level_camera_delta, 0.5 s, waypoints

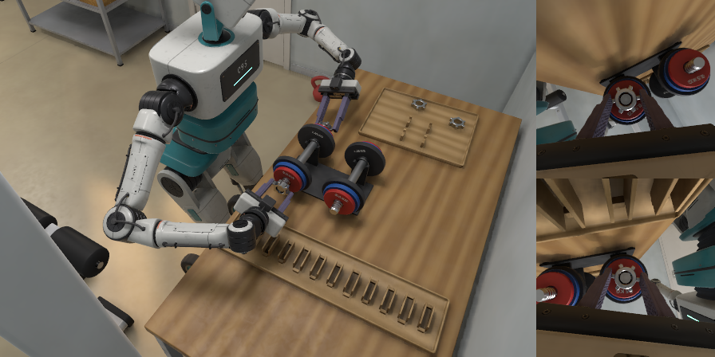R 19 903 730, 35 40 85, -81 -33 49, 55. L 175 903 990, -35 40 -85, 81 -32 -49, 55. Base. Camera 988, -1 76 65, 100 1 0

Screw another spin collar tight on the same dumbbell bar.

R502500501521500535490 L499501500479501464490 B500500500
